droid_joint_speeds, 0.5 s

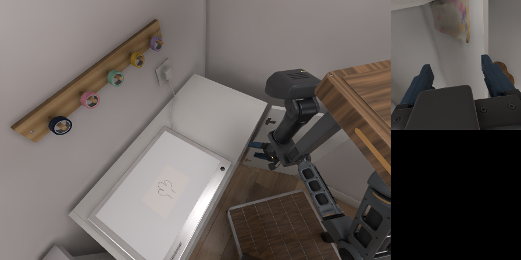R joints 1 -38 2 127 49 -55 25, 573 117 572, 58 58 -57, -40 -41 -82, 80. Torso joints 210. Camera 242 479 1446, 51 -9 -85, -22 -97 -4

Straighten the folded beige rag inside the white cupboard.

done
